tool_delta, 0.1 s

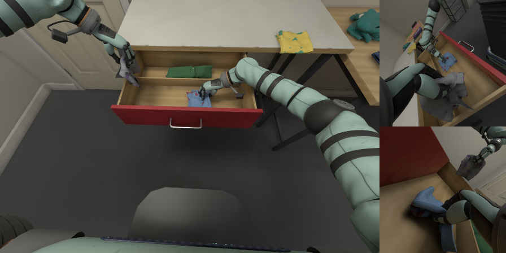R 58 518 395, -28 96 0, -96 -28 1, 1, tips 14 29 106, 19 42 105, 3 43 106. L -224 329 395, -10 100 0, -99 -10 -4, 2, tips 15 -34 103, 18 -49 105, 4 -48 104. Base. Head 3 50. Camera 1243, -1 90 43, 100 1 0

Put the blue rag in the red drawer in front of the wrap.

R500499499500500500499t498506498i499504500m500501499 L500494508493500501498t499489495i500508497m500503498 B500500500
